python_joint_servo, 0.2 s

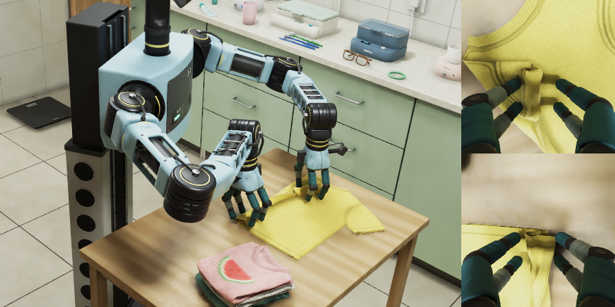R joints 78 46 -90 134 70 -94 -65, 344 -125 823, 13 -7 -99, -89 44 -15, 45, tips 19 -30 131, 19 30 131, -19 30 131, -19 -30 131. L joints 75 22 -79 91 -104 95 10, 475 49 825, 0 0 -100, 55 -83 0, 44, tips 19 30 131, 19 -30 131, -19 -30 131, -19 30 131. Torso joints 605. Base. Camera 604 -1472 1766, -20 85 -49, 96 26 7
right.servo_j([1.356, 0.797, -1.566, 2.343, 1.226, -1.637, -1.138])
right.gripper.move(0.045)
right.move_thumb(0.019, -0.030, 0.131)
right.move_index(0.019, 0.030, 0.131)
right.move_middle(-0.019, 0.030, 0.131)
right.move_ring(-0.019, -0.030, 0.131)
left.servo_j([1.303, 0.393, -1.383, 1.586, -1.822, 1.658, 0.174])
left.gripper.move(0.044)
left.move_thumb(0.019, 0.030, 0.131)
left.move_index(0.019, -0.030, 0.131)
left.move_middle(-0.019, -0.030, 0.131)
left.move_ring(-0.019, 0.030, 0.131)
torso.move(0.605)
base.move(0.000, 0.000, 0.000)

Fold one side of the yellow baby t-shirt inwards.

right.servo_j([1.359, 0.797, -1.567, 2.334, 1.221, -1.640, -1.145])
left.servo_j([1.306, 0.379, -1.383, 1.569, -1.823, 1.657, 0.171])
left.gripper.move(0.045)
left.move_ring(-0.019, 0.030, 0.132)
